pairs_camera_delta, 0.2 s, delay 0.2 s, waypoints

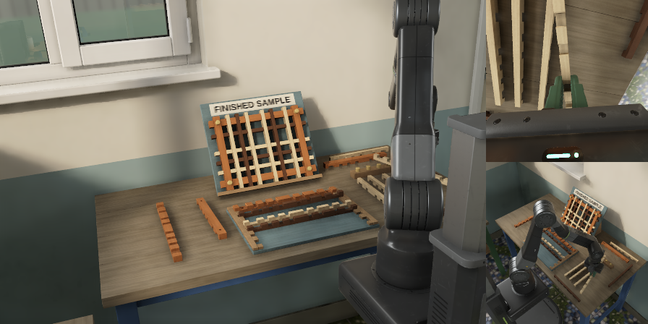R 542 23 1523, 7 93 36, 83 -25 49, 11. Base. Camera 1481, -6 -93 -36

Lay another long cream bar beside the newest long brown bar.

position x=-58 y=+14 z=-30 rotation rx=-0.6 ry=-11.3 rz=-3.9 grip=-11 | base forward=+0 left=+0 turn_left=+0.0
